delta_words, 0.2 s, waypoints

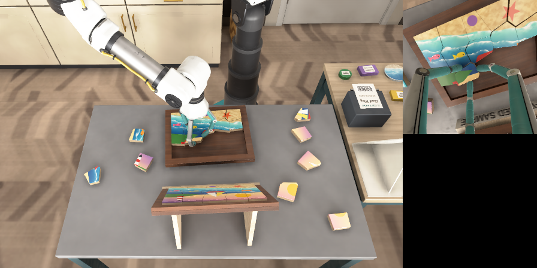R -33 875 583, 0 100 0, 69 0 -72, 38, tips 0 -27 199, 21 12 199, -21 12 199. Base. Camera 1734, -1 83 56, 100 2 0

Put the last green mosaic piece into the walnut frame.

R right 0 close 14t500500501i500500501m500500501 B500500500
